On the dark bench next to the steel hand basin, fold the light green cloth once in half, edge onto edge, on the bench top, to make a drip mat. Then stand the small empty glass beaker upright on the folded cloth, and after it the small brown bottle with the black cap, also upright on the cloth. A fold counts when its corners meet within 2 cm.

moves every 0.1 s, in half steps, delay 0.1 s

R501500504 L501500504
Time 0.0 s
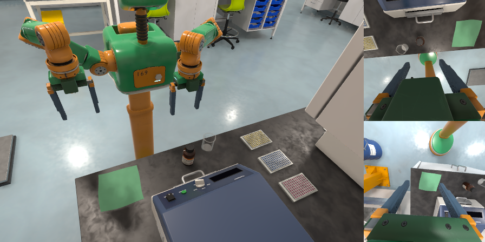C545 R430616365501600500591500541080e397571402 L507622384500600500409500459080e525572431

R498500502500502500500
R494500501500510498500
R484502499497522496500
R471504495497536494500
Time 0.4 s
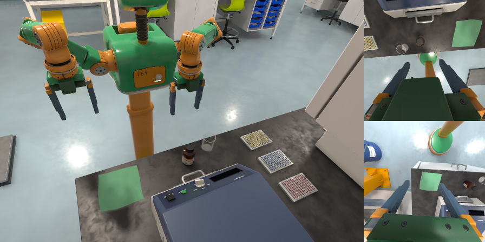C545 R428616365502600500593499535080e397572403 L507622384500600500409500459080e525572431

R460508492499550492500
R452516490500562490500
R448526491504572485500
R448536492507582483500
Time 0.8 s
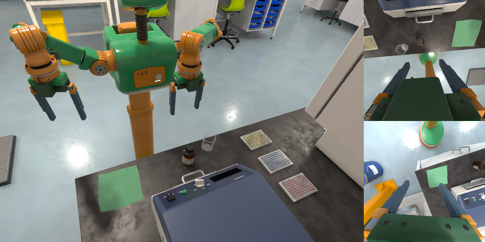C545 R420618362508600498600492502080e390576405 L507622384500600500409500459080e525572431

R452546494511588482500
R461560496517594481500
R475572498525596480500
R494582499533594480500
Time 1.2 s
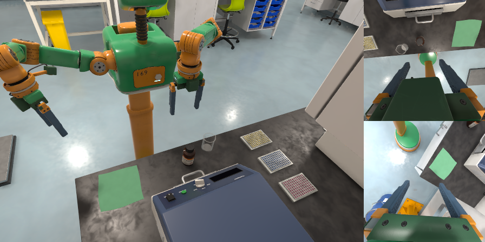C545 R409631360524597497570481432080e380589407 L507622384500600500409500459080e525572431

R514590498538592484500e489574486
R536590496540586487500e500572476
R556586497543578491500e513572469 Le495502497
R573578498544572497500e524566462
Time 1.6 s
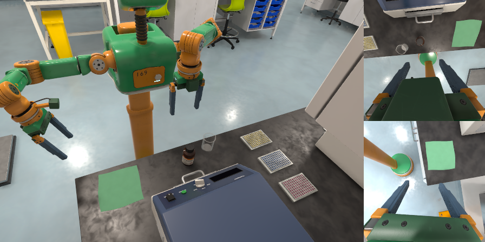C545 R413651359538592506508503400080e377606405 L507622384500600500409500459080e525572431

R586568496543566505500e539556453
R595560496538562512500e548540447
R597546496531556517500e553528451
R592534495522550523500e557516452
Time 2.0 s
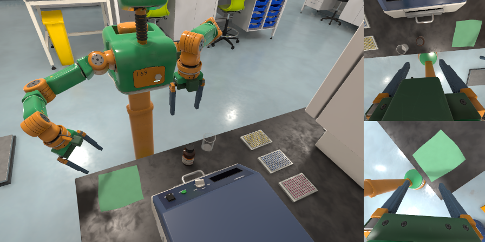C545 R433666358538591516459532415080e385618395 L507622384501600500409500459080e525572431

R582526494514546526500e559500454
R572518492507544527500e558490460
R559510488498542527500e553482467
R546504484492540526500e550476471
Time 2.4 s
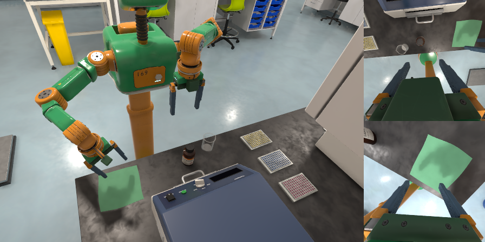C545 R450672355524596515427528438080e399619384 L507622384501600500409501459080e525572431

R535498482488536524500e545474478
R527494481483532521500e540474483
R519492481483528517500e533478488
R513492484486522511500e525480492
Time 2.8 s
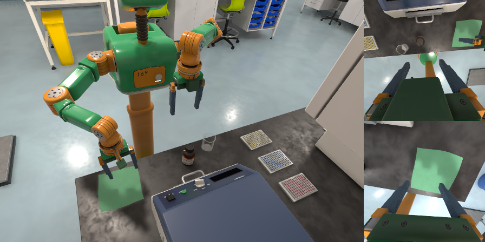C545 R457672352509599503411510456080e409613379 L507622384501600500409501459080e525572431

R508494487489516508500e519484495
R505494491491510506500e515488495
hold
hold
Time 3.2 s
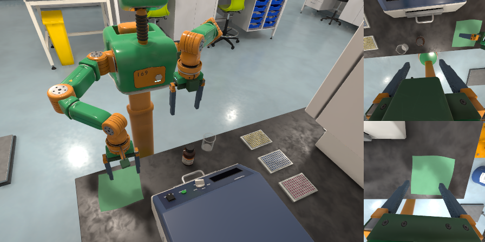C545 R459671348502600494405500468080e413610377 L507622384500600500409500459080e525572431

hold
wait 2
R501498506
hold
hold
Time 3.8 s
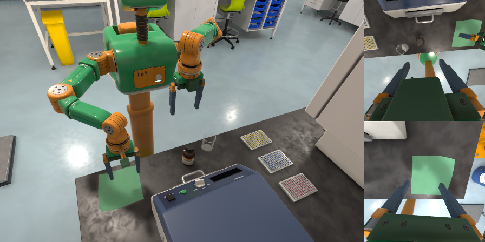C545 R459670348502600493405500468080e413609377 L507622384500600500409500459080e525572431

R503504504500500500497
R510518500
R518534497500500500496
R523548494498500502500
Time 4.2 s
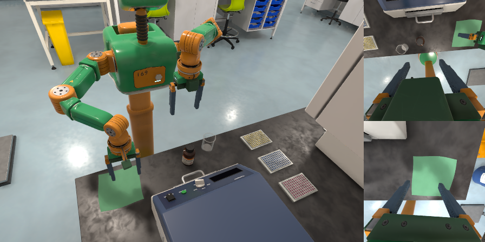C545 R460672348502600494405500468077e414610377 L507622384500600500409500459080e525572431

R523552494
R514542498
R504532501
R500516502
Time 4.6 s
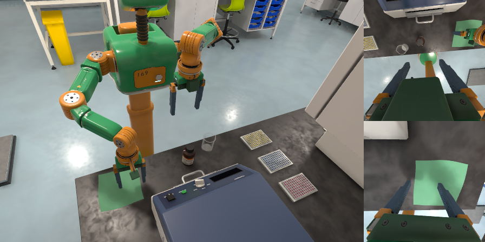C545 R464684346501600494405499468073e420615377 L507622384500600500409500459080e525572431

R500504502
hold
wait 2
R496502503
R494504501
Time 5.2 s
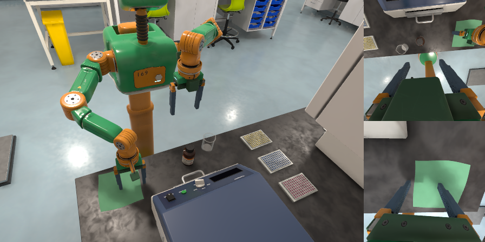C545 R464685346501600493405499468073e420616377 L507622384500600500409500459080e525572431

R496506503
R499506504
R501504504
R500504502
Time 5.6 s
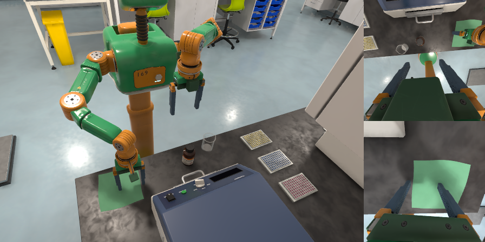C545 R463687346501600493405499468073e420617377 L507622384500600500409500459080e525572431

R500506502
R501506504
hold
hold
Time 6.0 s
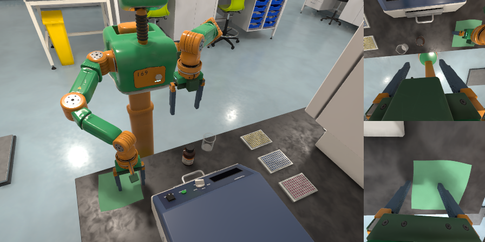C545 R464687346501600493405499468073e420617377 L507622384500600500409500459080e525572431

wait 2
R501504504498500500493
hold
R501506504502498502500
hold
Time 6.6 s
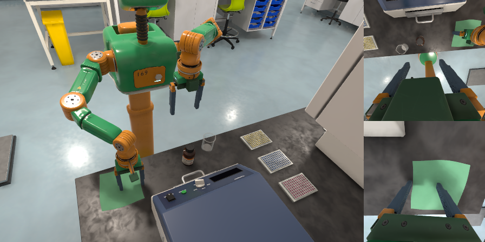C545 R464687346501600492405499468066e420617377 L507622384500600500409500459080e525572431

hold
hold
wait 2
R498504502500500498496
R496502503503500491500
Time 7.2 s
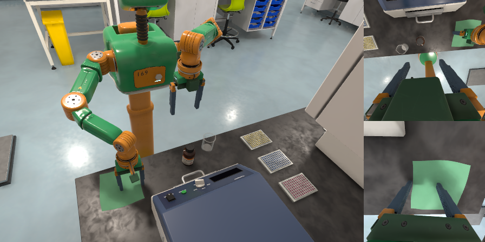C545 R464687346501600493406499467066e421617377 L507622384500600500409500459080e525572431

R496500501506500485496
R494500501507500481500
R496500503507500479497
R496502501509500478500
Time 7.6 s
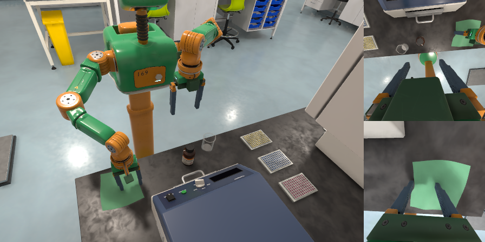C545 R463686346511599496406509468058e416618378 L507622384500600500409500459080e525572431

R496506501506500487497
R496512501500500502500
R498514502496500513500
R498514502493500519500
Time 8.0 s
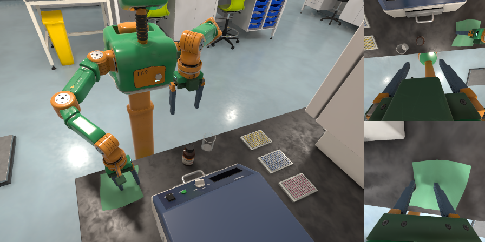C545 R462686346519598499407517468051e413618378 L507622385500600500409500459080e525572431

R496510501495500517500
R496508501
hold
hold
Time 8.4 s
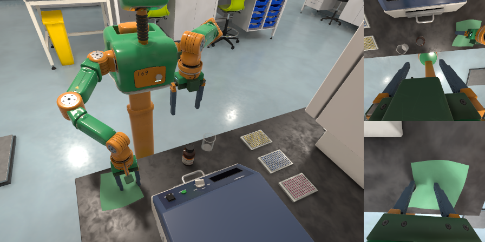C545 R462687346506600495406504467051e417617377 L507622384500600500409500459080e525572431

R500504502501500494503
R501500504504500487500
R501500504507500481504
R503502504509500478500
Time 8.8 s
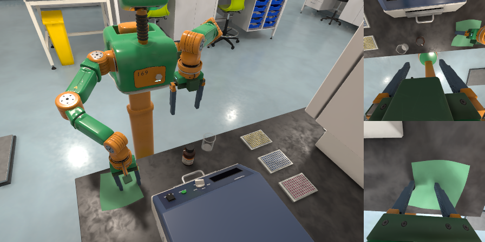C545 R462687346510599496406508467054e415618378 L507622384500600500409500459080e525572431

R503502504507500481504
R503504504507500483500
R503506504506500485500
hold
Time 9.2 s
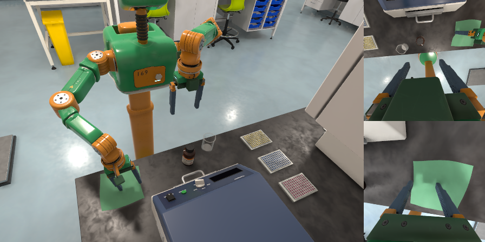C545 R462685346523597501408522468062e411618379 L507622385500600500409500459080e525572431

hold
hold
R505508503502500498507
R507508505502500500500
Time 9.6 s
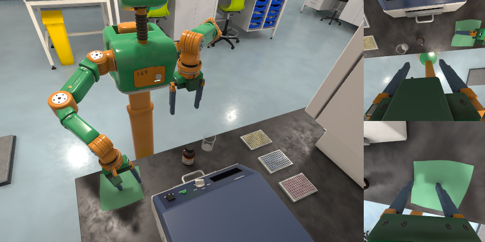C545 R462685346526597501408525468062e410619379 L507622384500600500409500459080e525572431

R507510505503500506504
R507510505500498512500
R507512505497498517500
R505512505496500523500
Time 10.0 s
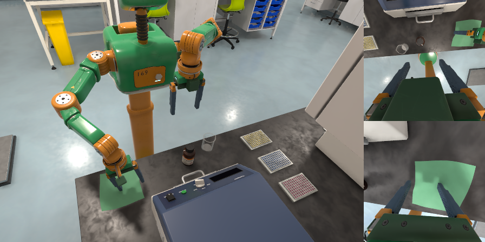C545 R464685346520598501407519468072e414618378 L507622384500600500409500459080e525572431

R505512503494502525500
R503508504496500515500
R501502504
hold
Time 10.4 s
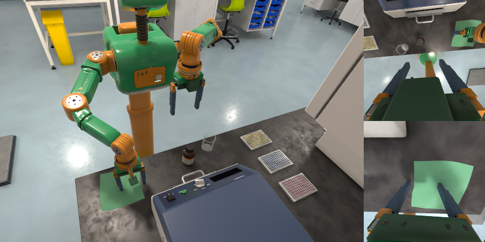C545 R465687346503600498406503467072e421618377 L507622384500600500409500459080e525572431

hold
R501502504498500500500
R501504504498500502500
R500506502499500504500
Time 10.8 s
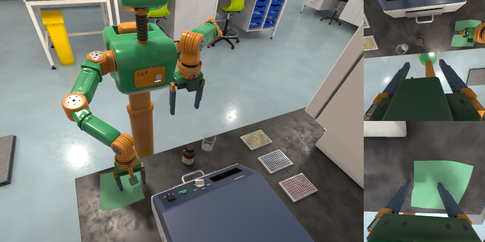C545 R464687346503600498406503467072e421618377 L507622384500600500409500459080e525572431

hold
hold
hold
hold
R500504502
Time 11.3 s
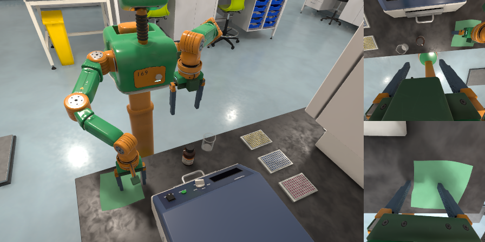C545 R465687347501600497406500467072e423618377 L507622384500600500409500459080e525572431

hold
R500506502500500500500
hold
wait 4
R500506502500500500500
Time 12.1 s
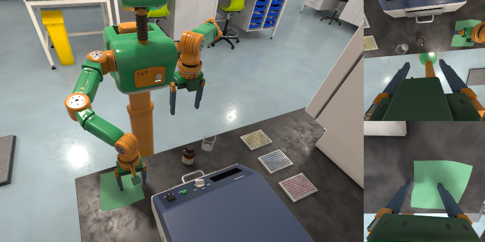C545 R465688347500600497406499467072e423618377 L507622384500600500409500459080e525572431

hold
hold
hold
R500506502498502498496
hold
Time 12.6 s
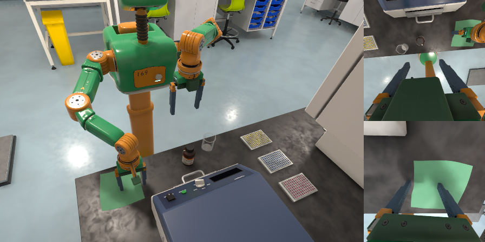C545 R465688347500600497406499467072e423618377 L507622384500600500409500459080e525572431

R500506502500500500495
hold
hold
hold
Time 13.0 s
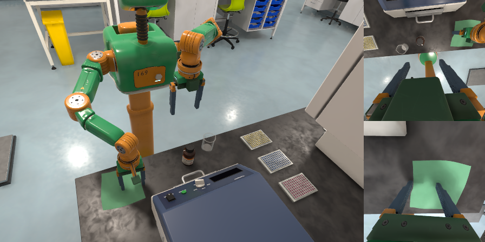C545 R465688347500600496405499467063e423618377 L507622384500600500409500459080e525572431

R498504502501500496496
R498502500504500489500
R496500501506500485497
R494500501507500481500
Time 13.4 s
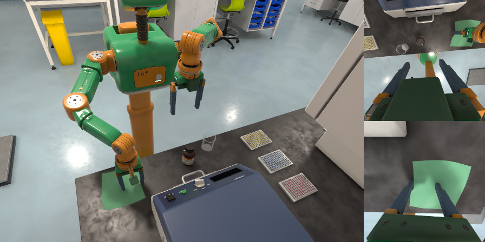C545 R465687346503600498406502467059e422618377 L507622384500600500409500459080e525572431

R496502501508500476496
R494504501508500476500
R496506501505500483500
R498510500503500491500
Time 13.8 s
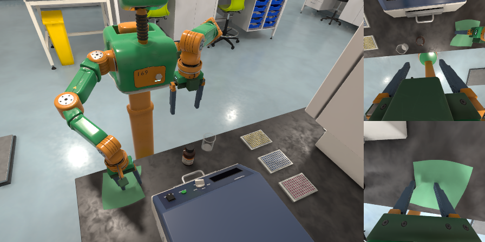C545 R464686346520598503407520468051e415618378 L507622385500600500409500459080e525572431

R498510500
R498512500502500498500
hold
hold
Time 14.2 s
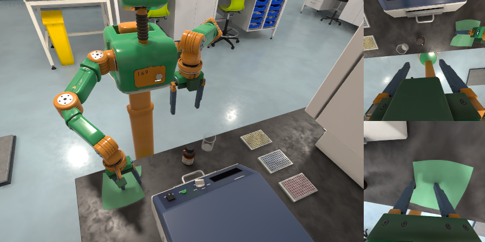C545 R463686346521598504408521468051e414619378 L507622385500600500409500459080e525572431

R496508501503500493496
R494506499504500487500
R494504499506500485500
R496502501505500483500
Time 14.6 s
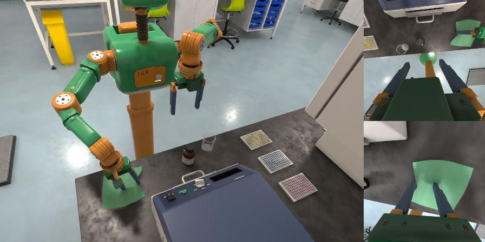C545 R463685346526596505409526469046e412619379 L507622384500600500409500459080e525572431

R496504503504500487500
R498506502503500493500
hold
hold
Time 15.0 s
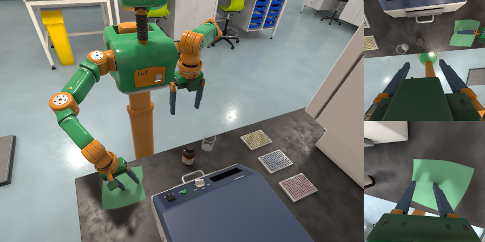C545 R463685346533594508411534469047e410620379 L507622384500600500409500459080e525572431

R494492501497502505503
R488484498492504512512
R472486492487504518500
R456492493486504523510
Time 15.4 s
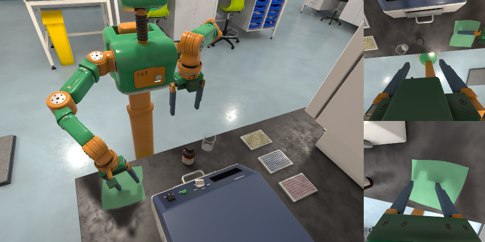C545 R460683345527596503409527470059e409618379 L507622384500600500409500459080e525572431

R450494490482506525500
R447498489482506527507
R454506490486506525500
R464514492489504520500
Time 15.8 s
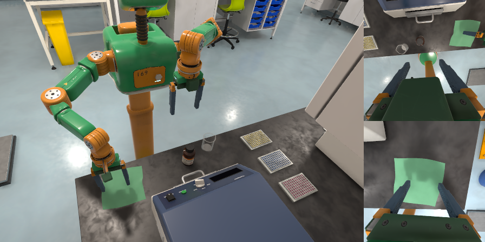C545 R449682342508599490404505471076e406615380 L507622384500600500409500459080e525572431

R479522495492502513500
R494524501497502505500
R499516504
hold
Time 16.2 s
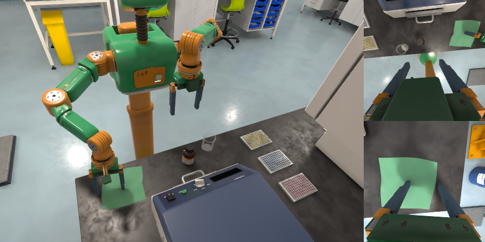C545 R445687340500599486404496473075e406617380 L507622384500600500409500459080e525572431

hold
hold
hold
R500504502
hold
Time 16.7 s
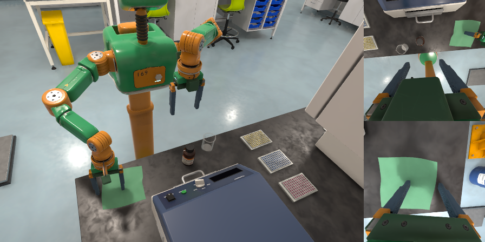C545 R445687341501599486404497473075e405617380 L507622384500600500409500459080e525572431

hold
R498504502
R491506497
R481506493
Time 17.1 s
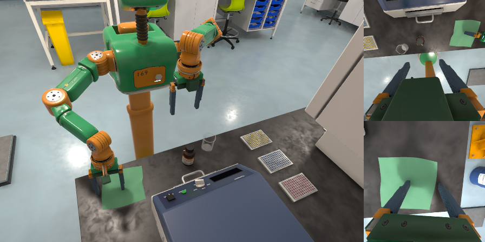C545 R445687340501599486404497473076e405617381 L507622384500600500409500459080e525572431

R472504490
R469504487
R469506487
R467506487
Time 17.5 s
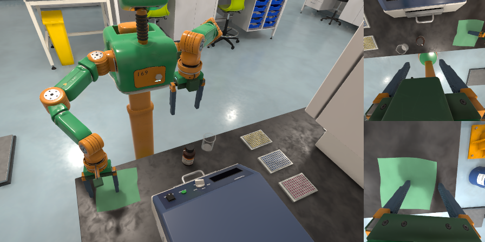C545 R440687338501599486404498473076e403617381 L507622384500600500409500459080e525572431

R465506486
R465506486
R465506486
R465506486
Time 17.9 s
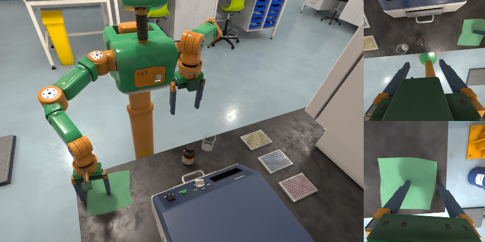C545 R433687335502599486404498473076e401617382 L507622384500600500409500459080e525572431

R467506485
R467506487
R470506489
R474506490
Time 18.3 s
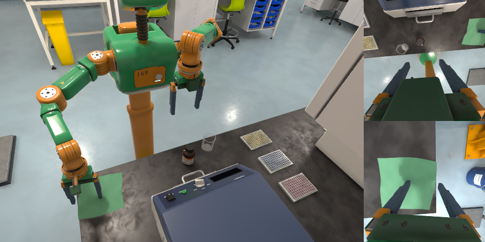C545 R426687332502599486404498473076e400617383 L507622384500600500409500459080e525572431

R485506492
R493506497
hold
hold
R496508501501500496500
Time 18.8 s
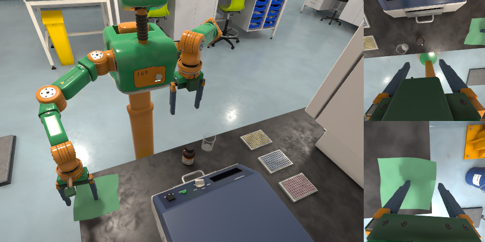C545 R424687330501599486404497473076e400617383 L507622384500600500409500459080e525572431

R494512499505500483500
R494512499506500475497
R496510501507500470500
R498506500506500477493
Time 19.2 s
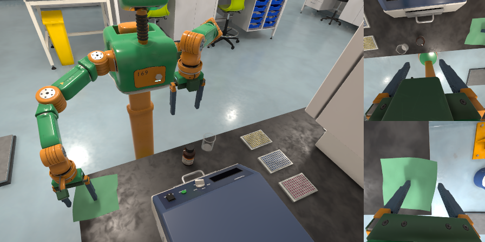C545 R423688330514599489404510474073e399618384 L507622384500600500409500459080e525572431

R504502501500500490500
R507498505497500505497
R505496505493500519500
R505496505493500530497
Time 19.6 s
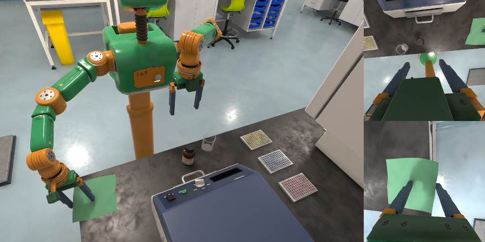C545 R423689330523597492406520474063e399619384 L507622384500600500409500459080e525572431

R505498505495500531500
R505502503497500531497
R502502502495500533500
R502502502496500527500
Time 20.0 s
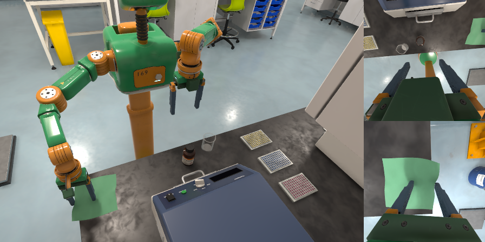C545 R424687331504599488404501473057e401617383 L507622384500600500409500459080e525572431

hold
hold
R498510500
hold
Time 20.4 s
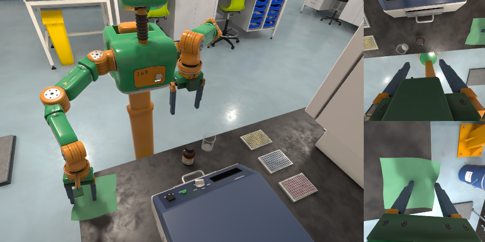C545 R425686331491599487404488473057e404616381 L507622384500600500409500459080e525572431

R500508500497500509495
R502504502497500519500
R505502503496500523493
R507504503494500525500
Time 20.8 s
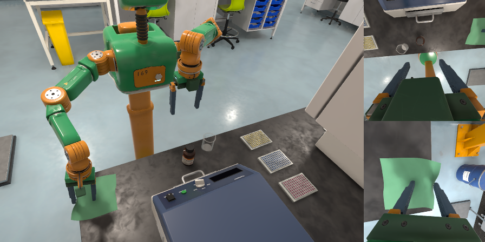C545 R425686331486598486405482473051e405616380 L507622385500600500409500459080e525572431

R507504503494500525496
R507506503496502525500
R504506501496502523497
R507508503497500521500
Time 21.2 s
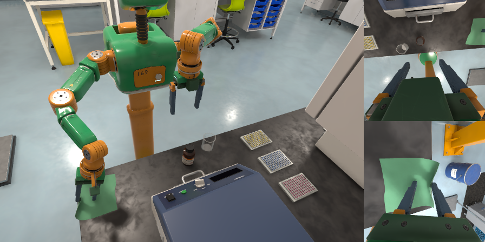C545 R426685331469593483410465475040e412616378 L507622385500600500409500459080e525572431

R504508501498500514500
hold
hold
hold
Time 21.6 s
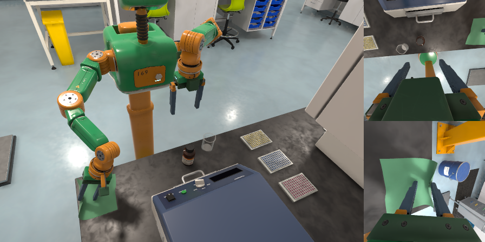C545 R428684332460590482414456476036e417617377 L507622385500600500409500459080e525572431

R494510499501500496491
R488508498502500489490
R483504497500500490493
R481502497499500494490
